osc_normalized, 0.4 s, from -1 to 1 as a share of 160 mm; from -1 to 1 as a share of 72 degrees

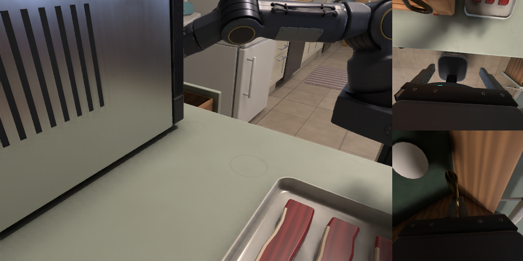R 303 -862 735, -27 -62 -74, 0 -77 64, 5. L 444 -45 1054, 0 0 -100, 0 -100 0, 110. Camera 902 -153 1130, -72 -48 -49, -57 82 2

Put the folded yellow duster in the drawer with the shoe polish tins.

[-0.021, 0.070, -0.317, -0.002, 0.013, -0.010, 0.89, 0.000, 0.000, 0.000, 0.000, 0.000, 0.000, -1.00]
